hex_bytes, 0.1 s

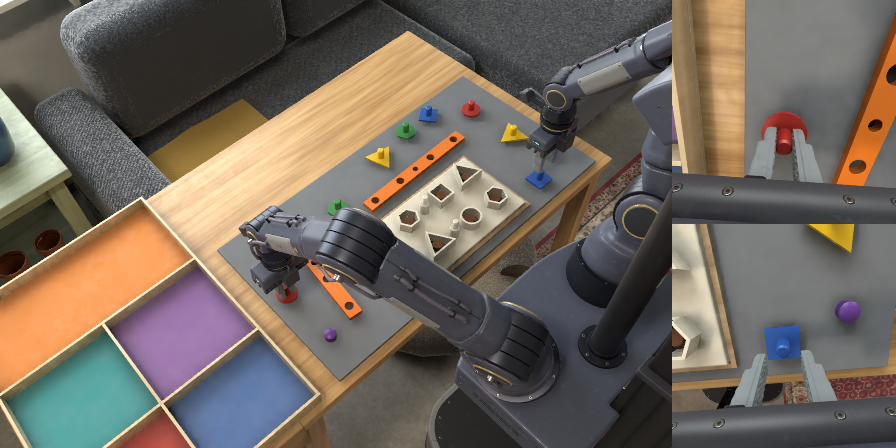R 392 1157 986, 0 100 0, 76 0 65, 34. L -194 1199 702, 0 100 0, 76 0 65, 15. Base. Camera 1233, -6 81 59, 100 7 0

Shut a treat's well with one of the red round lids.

800800800800800800B047FF7FF7CC800800800E88800800800
